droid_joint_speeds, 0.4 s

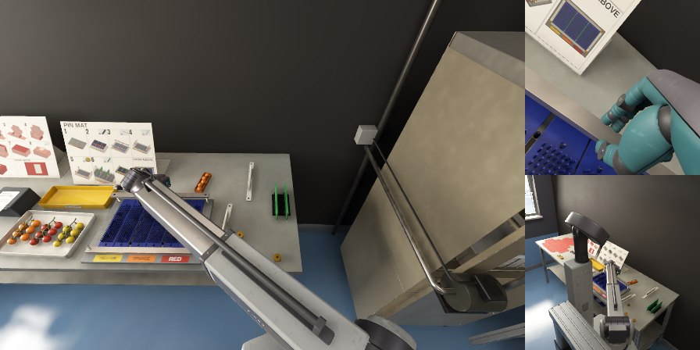R joints -52 85 297 -30 -63 59, 638 630 83, -1 2 -100, 100 3 -1, 16, tips 15 31 121, 23 62 123, 7 62 122, -8 29 70, -17 29 64. Torso joints 701. Base. Head 1 46. Camera 35 176 832, 70 2 -72, 3 -100 0

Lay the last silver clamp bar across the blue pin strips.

[0.01, -0.01, 0.001, 0.00, 0.02, 0.01, 0.99, 0.000, 0.000, 0.000, 0.000, 0.000, 0.000, 0.000, 0.000, 0.000, 0.000, 0.000, 0.000, 0.000, 0.000, 0.000, 0.000, 0.000, 0.000, 0.000, 0.00, 0.00]
